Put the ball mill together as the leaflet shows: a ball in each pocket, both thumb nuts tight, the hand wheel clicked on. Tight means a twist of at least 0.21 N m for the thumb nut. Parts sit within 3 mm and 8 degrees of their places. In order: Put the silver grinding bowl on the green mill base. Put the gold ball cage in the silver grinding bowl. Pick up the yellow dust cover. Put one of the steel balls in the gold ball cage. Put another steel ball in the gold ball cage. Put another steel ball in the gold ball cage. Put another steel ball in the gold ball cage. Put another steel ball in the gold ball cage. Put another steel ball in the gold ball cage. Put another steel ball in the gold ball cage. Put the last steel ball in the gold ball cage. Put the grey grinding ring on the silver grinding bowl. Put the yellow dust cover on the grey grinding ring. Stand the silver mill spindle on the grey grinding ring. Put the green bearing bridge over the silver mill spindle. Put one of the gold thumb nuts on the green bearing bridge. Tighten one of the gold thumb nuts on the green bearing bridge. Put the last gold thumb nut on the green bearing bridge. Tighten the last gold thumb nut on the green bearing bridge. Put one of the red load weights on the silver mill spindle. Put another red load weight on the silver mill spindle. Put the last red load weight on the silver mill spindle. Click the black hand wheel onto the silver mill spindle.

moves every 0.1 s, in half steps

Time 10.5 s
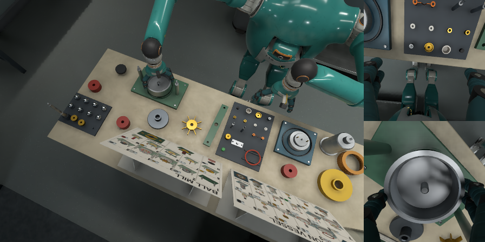C570 R472711379500600500593500536112t500435646i512565648m488564648e498637447 L594694343500600500406500534126t500575645i512426647m488426647e664654329

R503502499
R502494501
R502490501
hold
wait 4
R502486501
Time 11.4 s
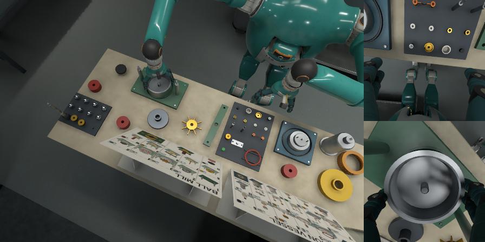C570 R472713379500600499593500536112t500435646i512565648m488564648e498637447 L594694343500600500406500534126t500575645i512426647m488426647e664654329

hold
R504486502
hold
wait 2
R502490501
R502494501
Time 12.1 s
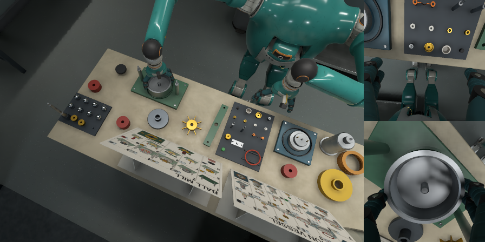C570 R472713379500600499593500536112t500435646i512565648m488564648e498637447 L594694343500600500406500534126t500575645i512426647m488426647e664654329

R502496501
R502496501
R502496501
R502498501
R502502501
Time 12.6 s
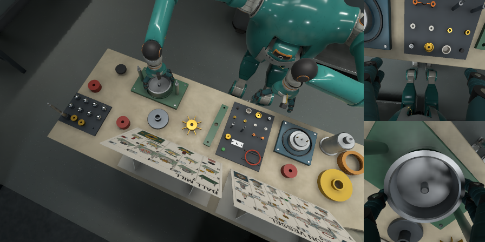C570 R472714379501600500593499536112t500435646i512565647m488564648e498637446 L594693343500600500406500534126t500575645i512426647m488426647e664654329

R504504502
R502490501500500500500
hold
hold
hold
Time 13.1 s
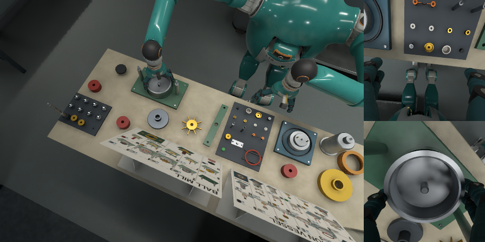C570 R472714379501600500593499536112t500435646i512565647m488564648e498637446 L594694343500600500406500534126t500575645i512426647m488426647e664655329

hold
R503490499499500502500
hold
R502492501
R502494501
hold
R502496501
R502498501
hold
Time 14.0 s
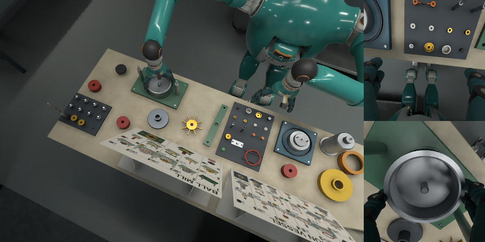C570 R472714379501600500593499536112t500435646i512565647m488564648e498637446 L594693343500600500406500534126t500575645i512426647m488426647e664654329

R502500501
R502502501
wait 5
R500490500500500500500
hold
hold
hold
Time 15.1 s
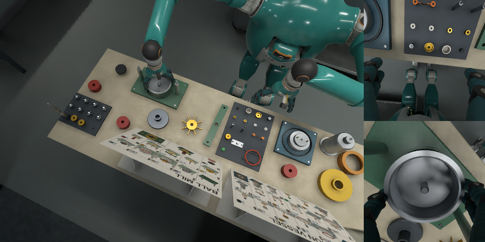C570 R472714379501600500593499536112t500435646i512565647m488564648e498637446 L594693343500600500406500534126t500575645i512426647m488426647e664655329

hold
R502490501
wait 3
R502500501t500516502i500488502m500488502
Rt500503501i500498501m500498501
Rt500499500i500501500m500501500
R500498500t500498500i500502500m500503500
Rt500497500i500503500m500503500
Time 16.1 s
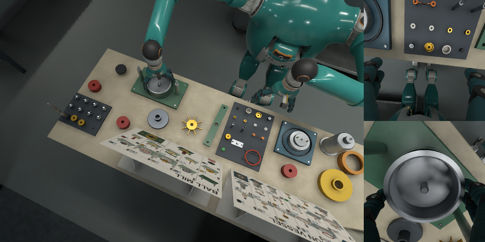C570 R473714379501600500593499536117t500432646i512567647m488566647e498637446 L594694343500600500406500534126t500575645i512426647m488426647e665654329

Rt500493500i500506500m500506500
Ri500506500m500506500
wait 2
Rm500501500
hold
R500494500
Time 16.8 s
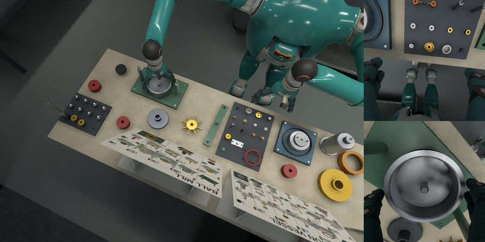C570 R473714379501600500593499536126t500425646i512574647m488574647e498637446 L594694343500600500406500534126t500575645i512426647m488426647e664655329

R500484500499500502500
R498462499
R500442500
R499424502
R503418497
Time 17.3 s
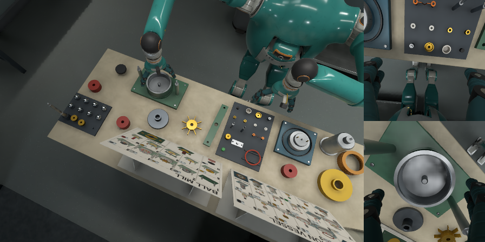C570 R472702379500600499593500536126t500425646i512574647m488574647e498635449 L594693343500600500406500534126t500575645i512426647m488426647e664654329

R516418485502504501500
R529428465502510501500
R546454444500514500500
R557480429500516500500e523480442
R558494423500518500500e525484432
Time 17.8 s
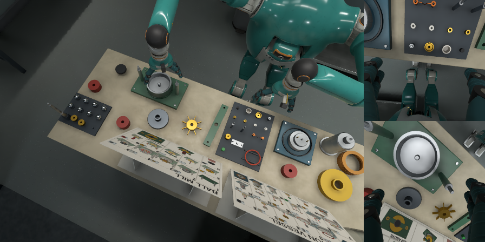C570 R482686368500600499596501527126t500425646i512574647m488574647e502629440 L594694343500600500406500534126t500575645i512426647m488426647e664655329

R556500422500520500500e531486428
R557502421500520500500e536488428
R557508425500518500500
R554514430498514499500
R550524440500512500500e521520446
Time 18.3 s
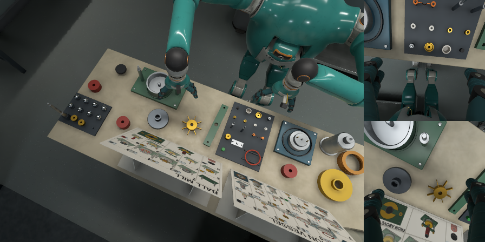C570 R496687349500600500599500512126t500425646i512574647m488574647e512627420 L594693343500600500406500534126t500575645i512426647m488426647e664654329

R536522455500508500500e503538464
R522518471498506499500e490548480
R515514483e482556487
R507506490497502501500e483546494
R502502496499502502500e490526498
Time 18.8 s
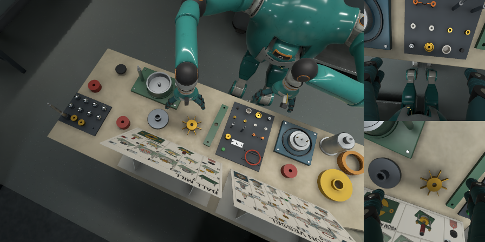C570 R503692340500600499600500505126t500425646i512574647m488574647e510639414 L594693343500600500406500534126t500575645i512426647m488426647e664655329

hold
hold
hold
hold
hold
hold
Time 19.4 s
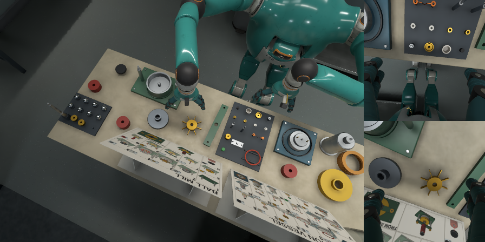C570 R503693340499600499600501505126t500425646i512574647m488574647e509640414 L594693343500600500406500534126t500575645i512426647m488426647e665654329

R498500499
hold
hold
R500502500
hold
hold
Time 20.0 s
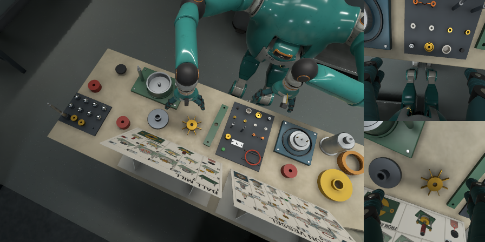C570 R503693340499600499600501505126t500425646i512574647m488574647e509640414 L594693343500600500406500534126t500575645i512426647m488426647e665654329

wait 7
R500498500
R497496501
R495492502499500502500
R491488505498502504500
R489484506500502504500
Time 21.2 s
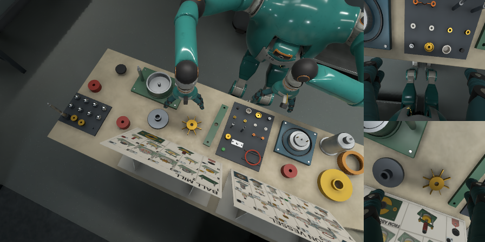C570 R502691340497600498600503504126t500425646i512574647m488574647e509639414 L594693343500600500406500534126t500575645i512426647m488426647e665654329

R486480507500502504500
R483474508499502506500
R480468510498504508500e502476514
R478466514498504510500e501472516
R475462517498504510500e501472518
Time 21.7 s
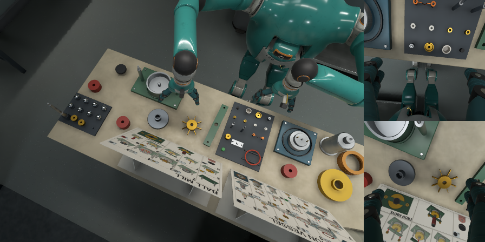C570 R496683343490599497600510501126t500425646i512574647m488574647e509634417 L594694343500600500406500534126t500575645i512426647m488426647e665654329

R471458520498504510500e501474521
R468454522498506510500e501472522
R468454527498508510500e500474524
R464444530497508512500e502468529
R462452535497510512500e502476529
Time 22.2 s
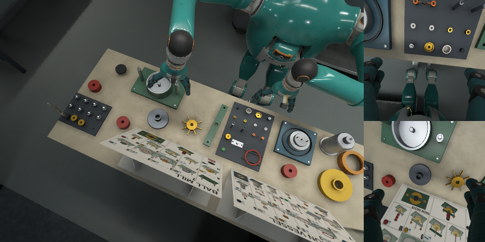C570 R487670350480598496598519495126t500425646i512574647m488574647e509627424 L594694343500600500406500534126t500575645i512426647m488426647e665654329

R461446537496510509500e500472533
R459448545498510510500e498476537
R460446548496512509500e499474539
R458456553497514507500e499480539
R459452556495514506500e499480544
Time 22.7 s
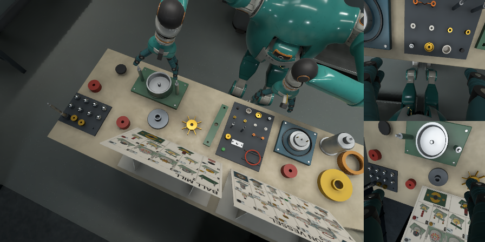C570 R476656363472596494595526483126t500425646i512574647m488574647e509621434 L594693343500600500406500534126t500575645i512426647m488426647e664655329

R460458558496514505500e497484545
R461464561496514505500e495488544
R460468563497514503500e496492547
R463478565496514500500e494498546
R465482565496514498500e493500548
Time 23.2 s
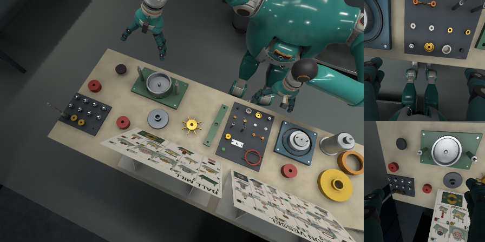C570 R466648380470595493591527469126t500425646i512574647m488574647e508618447 L594694343500600500406500534126t500575645i512426647m488426647e664655329

R466490564497512497500e492506545
R470496561495512496500e491508542
R474506556496512494500e490514540
R476510551495510491500e489516537
R478518547496508489500e487520532
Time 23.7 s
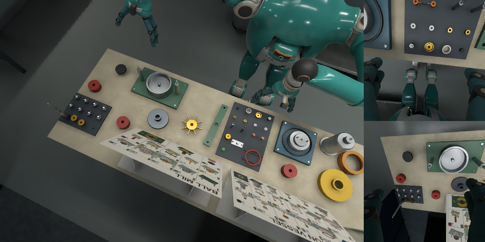C570 R458648395475597492589519459126t500425646i512574647m488574647e505621459 L594693343500600500406500534126t500575645i512426647m488426647e665654329

R483524541498506490500e487524527
R488528534499506488500e486526525
R492530527497504488500e486526520
R495534520498502486500e486526516
R499538511500500487500e485530508
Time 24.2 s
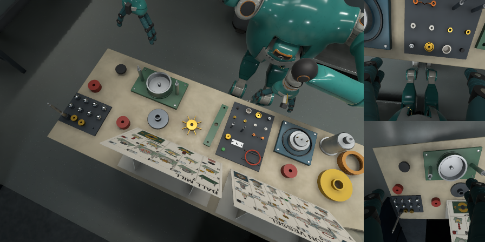C570 R456656402485598490589509456126t500425646i512574647m488574647e501629465 L594694343500600500406500534126t500575645i512426647m488426647e665655329

R503536503499498488500e485528504
R508540497501494487500e485530500
R510536492501492487500e485528493
R511532485501492489500e485528489
R516532479502490492500
